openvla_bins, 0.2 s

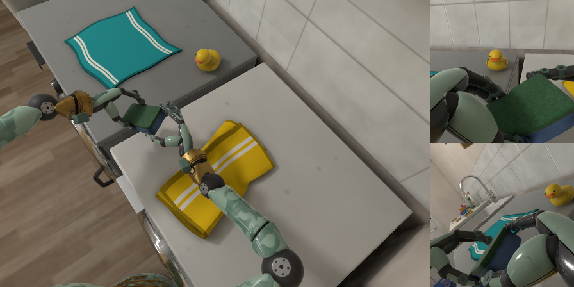R -146 -39 680, -95 -24 18, 30 -85 43, 77, tips 13 19 104, 19 97 101, 3 120 94. L -195 -71 712, 62 49 61, -35 87 -34, 49, tips 13 -8 104, 18 -68 105, 3 -70 105. Camera 710, 6 -44 -90

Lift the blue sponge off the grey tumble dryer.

125 128 130 127 133 116 246 128 128 128 128 129 127 128 128 128 128 128 128 128 128 128 108 128 128 128 128 128 128 128 128 128
